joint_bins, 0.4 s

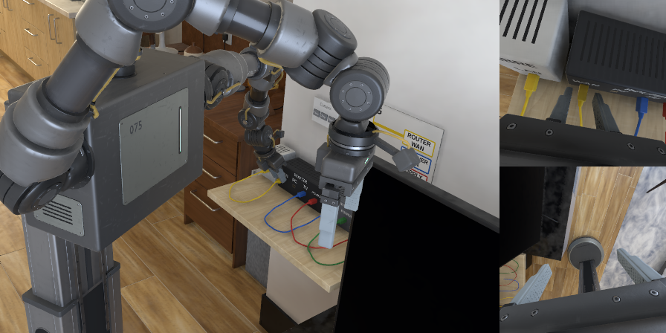R joints 148 -3 -144 92 -30 56 -172, 521 -76 1331, 0 0 -100, 0 -100 0, 110. L joints -9 89 -99 76 30 -16 -23, 57 828 859, 23 45 -87, 89 -45 0, 35. Torso joints 877. Base. Camera 700 -788 1781, -38 81 -46, 89 45 6

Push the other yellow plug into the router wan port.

128 128 128 128 128 128 128 255 116 144 116 170 166 99 103 139 128 128 128 128
